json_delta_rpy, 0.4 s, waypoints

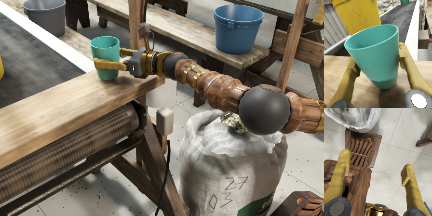R 375 -144 958, 0 0 -100, 0 -100 0, 100. L 677 536 923, 90 43 -7, 43 -90 0, 71. Camera -31 983 1344, 59 -55 -59, -68 -74 1

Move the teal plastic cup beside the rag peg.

{"right": {"position": {"x": 0.1, "y": -0.1, "z": -0.1}, "rotation": {"roll": 0.1, "pitch": 0.0, "yaw": 0.0}}, "left": {"position": {"x": 34.5, "y": -73.0, "z": -0.2}, "rotation": {"roll": 0.0, "pitch": -0.3, "yaw": -8.0}, "grip": 0.65}}
